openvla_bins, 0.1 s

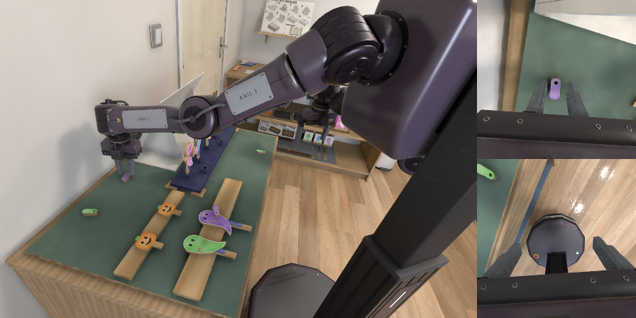R 286 -81 952, -11 82 57, 94 -10 33, 110. L -390 41 836, -11 81 57, 99 12 2, 28. Base. Camera 1383, 11 -81 -57

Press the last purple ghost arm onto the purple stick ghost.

128 128 128 128 128 128 255 127 131 130 128 128 128 66 128 128 128
